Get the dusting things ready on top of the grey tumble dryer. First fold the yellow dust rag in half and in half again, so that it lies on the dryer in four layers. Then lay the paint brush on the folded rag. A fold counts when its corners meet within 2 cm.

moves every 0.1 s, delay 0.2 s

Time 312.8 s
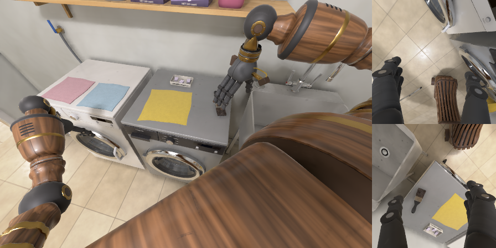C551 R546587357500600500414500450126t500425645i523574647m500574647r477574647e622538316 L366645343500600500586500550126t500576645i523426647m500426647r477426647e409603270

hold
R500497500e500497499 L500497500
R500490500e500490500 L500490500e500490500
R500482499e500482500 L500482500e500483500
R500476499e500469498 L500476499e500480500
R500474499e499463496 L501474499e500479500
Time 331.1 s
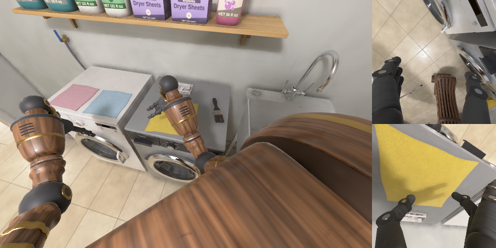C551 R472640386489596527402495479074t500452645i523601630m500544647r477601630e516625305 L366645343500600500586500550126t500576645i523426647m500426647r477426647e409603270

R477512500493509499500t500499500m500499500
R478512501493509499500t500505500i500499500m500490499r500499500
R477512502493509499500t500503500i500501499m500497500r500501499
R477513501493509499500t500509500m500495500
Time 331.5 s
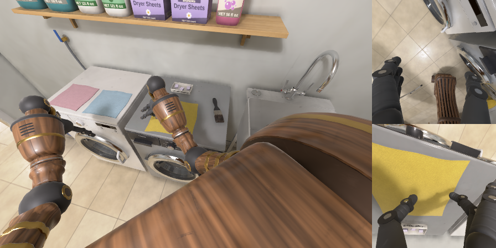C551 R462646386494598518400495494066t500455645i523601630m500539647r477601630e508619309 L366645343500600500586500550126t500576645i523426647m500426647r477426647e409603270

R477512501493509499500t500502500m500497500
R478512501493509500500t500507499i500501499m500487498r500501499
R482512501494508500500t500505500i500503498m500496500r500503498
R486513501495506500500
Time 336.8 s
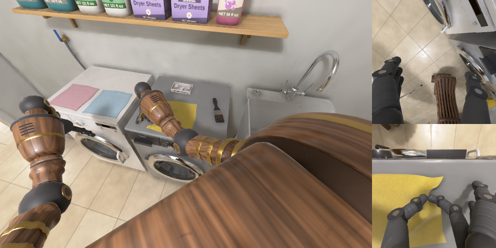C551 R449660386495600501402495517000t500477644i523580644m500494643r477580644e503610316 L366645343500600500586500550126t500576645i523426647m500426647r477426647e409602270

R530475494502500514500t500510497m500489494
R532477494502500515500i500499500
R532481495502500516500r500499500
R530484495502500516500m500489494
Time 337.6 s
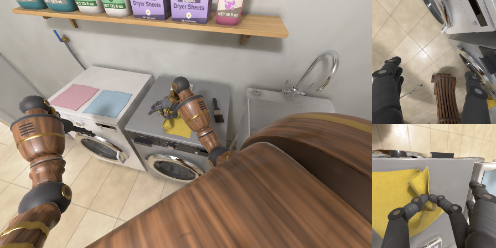C551 R471643382456589508412455516000t500479644i523578645m500495644r477577645e537628310 L366645343500600500586500550126t500576645i523426647m500426647r477426647e408602270

hold
hold
hold
hold
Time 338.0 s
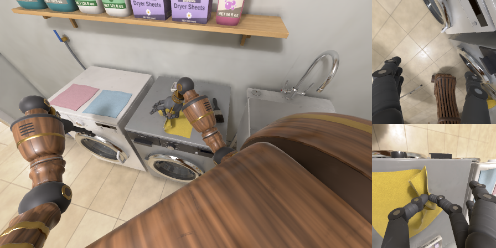C551 R472643382454589508413454516000t500479644i523578645m500495644r477577645e539628310 L366645343500600500586500550126t500576645i523426647m500426647r477426647e409603270

hold
hold
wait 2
R506500499501500503500
R512501497501500505500
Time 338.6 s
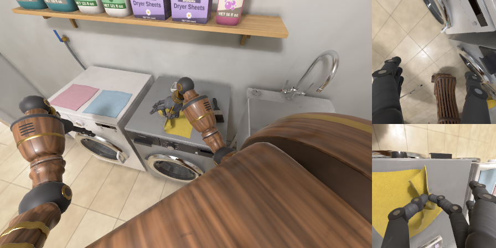C551 R472643382454589508413454516000t500479644i523578645m500495644r477577645e539628310 L366645343500600500586500550126t500576645i523426647m500426647r477426647e409603270

R520503495502500509500
R526505493502500512500
R529507492502500514500
R528508492502500514500
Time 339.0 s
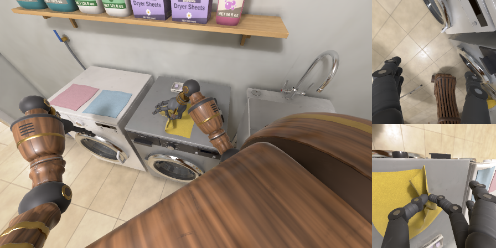C551 R477643381447584510417446515000t500479644i523578645m500495644r477577645e550629308 L366645343500600500586500550126t500576645i523426647m500426647r477426647e409603270

R525511493502500512500
R522513495502500510500
R520515496501500508500
R518516496501500507500
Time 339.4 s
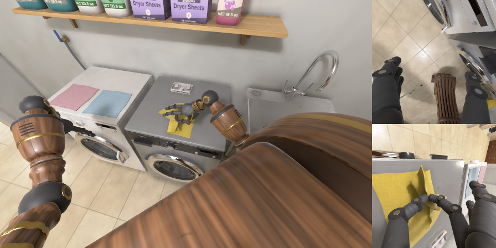C551 R490648377431571513430430513000t500479644i523578645m500495644r477577645e581626301 L366645343500600500586500550126t500576645i523426647m500426647r477426647e409603270

R515516497501500505500
R511515498
R507511498500500501500
R503506499
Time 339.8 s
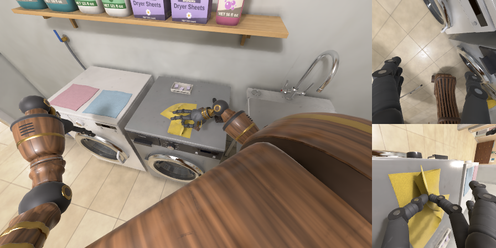C551 R497655376425564514437424512000t500479644i523578645m500495644r477577645e590623297 L366645343500600500586500550126t500576645i523426647m500426647r477426647e409603270

R502503499
hold
hold
hold
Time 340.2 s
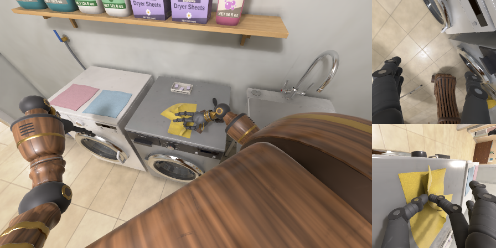C551 R499657375424564514437423512000t500479644i523578645m500495644r477577645e591623296 L366645343500600500586500550126t500576645i523426647m500426647r477426647e409603270

hold
hold
hold
hold
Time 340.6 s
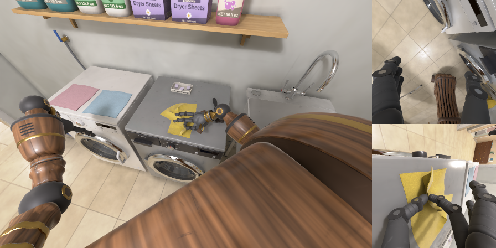C551 R499657375424564514437423512000t500479644i523578645m500496644r477577645e591623296 L366645343500600500586500550126t500576645i523426647m500426647r477426647e409603270

hold
hold
hold
hold
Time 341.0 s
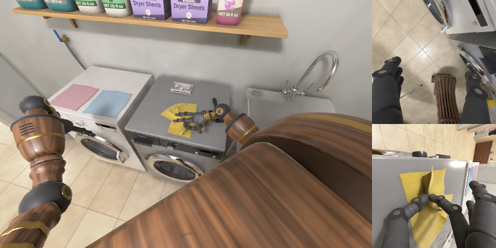C551 R499657375424564514437423512000t500479644i523578645m500496645r477577645e591623296 L366645343500600500586500550126t500576645i523426647m500426647r477426647e409603270

hold
hold
hold
hold
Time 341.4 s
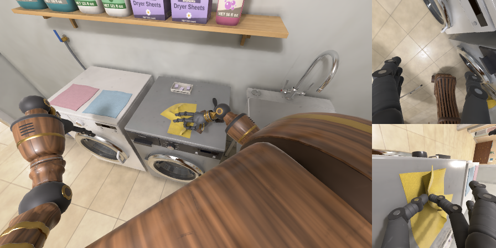C551 R499657375424564514437423512000t500479644i523578645m500496645r477577645e591623296 L366645343500600500586500550126t500576645i523426647m500426647r477426647e409603270

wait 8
Rt500508498m500489494r500501500
R500499500t500508499i500508496m500496497r500508496
R500498500t500506500i500517491m500509500r500514492
R500497500t500505501i500523485m500517502r500519488
R502496499t500503501i500516489m500518502r500514491
R504493499t500499501i500510492m500515502r500511492
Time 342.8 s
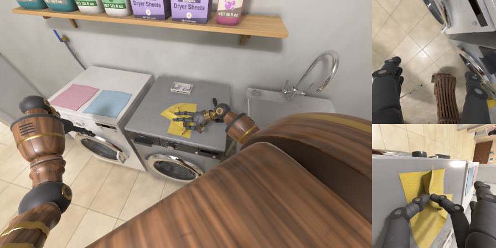C551 R499657375424564514437423512002t500483644i523593637m500503645r477590638e591623296 L366645343500600500586500550126t500576645i523426647m500426647r477426647e409603270

R507490498t500497500m500508500r500507494
R509487498t500495500m500505500
R508486498500500499500m500503500
R503487498501501496500t500495500m500504500
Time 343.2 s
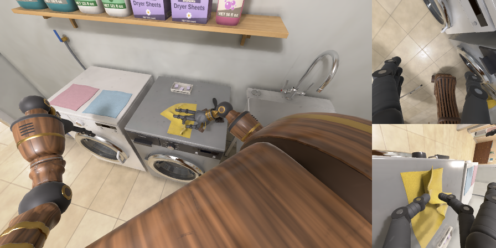C551 R501654375425564514437423512017t500482645i523602630m500517647r477601631e595620297 L366645343500600500586500550126t500576645i523426647m500426647r477426647e409603270

R496489499501501493500t500496500m500504500
R488490501502501489500t500495500m500505500
R482491503503502485500t500496500
R479492503503503483500t500496500m500504500
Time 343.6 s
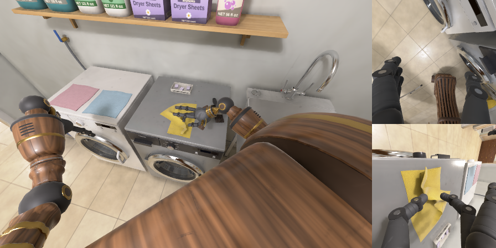C551 R500648375432572516429430512027t500477645i523602629m500522647r477602629e594620300 L366645343500600500586500550126t500576645i523426647m500426647r477426647e409603270

R477492503503503482500t500496500m500504500
R477492503502503482500t500496500m500504500
R477492503502503482500t500496500m500504500
R477492502503503482500t500496500m500503500
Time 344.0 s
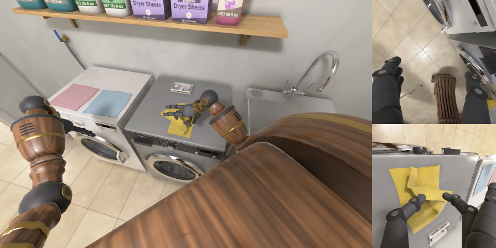C551 R491645376454586522414451513036t500472645i523602629m500527647r477602629e565631301 L366645343500600500586500550126t500576645i523426647m500426647r477426647e409603270

R477493502503503482500t500496500m500504500
R477493502503503482500t500496500
R477493502502503482500t500496500m500504500
R478494502502502482500
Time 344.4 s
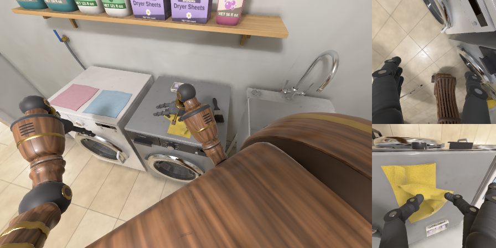C551 R482642378479594527405474516045t500468645i523602629m500531647r477602629e531632299 L366645343500600500586500550126t500576645i523426647m500426647r477426647e409603270

R481495501503502484500t500497500m500503500
R488496500502501490500
R495498500501500496500
hold
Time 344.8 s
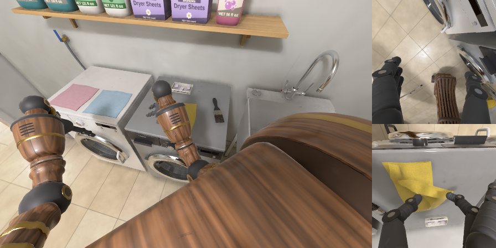C551 R474640378501596529402495518051t500465645i523602629m500534647r477602629e511626296 L366645343500600500586500550126t500576645i523426647m500426647r477426647e409603270

hold
hold
hold
R498503505498499500500m500499500
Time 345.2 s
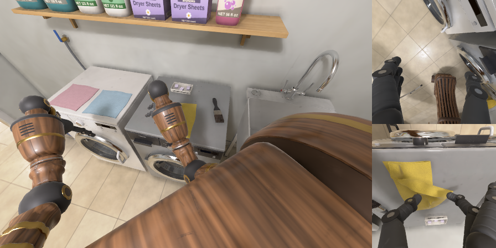C551 R474640378502595530402496518052t500465645i523602629m500534647r477602629e510626296 L366645343500600500586500550126t500576645i523426647m500426647r477426647e409603270

R497506512496497500500t500501500
R494511522494494500500t500506499i500499501m500491498r500499501
R492515530492491500500t500504500i500500499m500496500r500501500
R491516534490490500500t500504499i500499500m500494499r500500501
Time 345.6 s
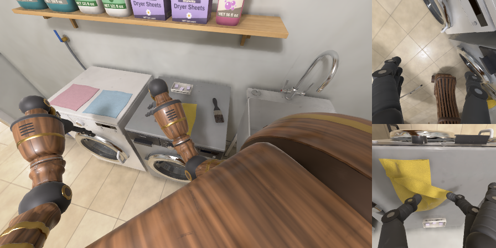C551 R472643384501597525401497513048t500466645i523602629m500532647r477602629e511624304 L366645343500600500586500550126t500576645i523426647m500426647r477426647e409603270

R490516535490491500500t500510498i500495504m500486497r500496504
R491515532491491500500t500501500i500501499m500499500r500499501
R492514528492492500500t500508499i500500501m500490498r500499501
R493513525493493501500t500499501i500503498m500503502r500502498
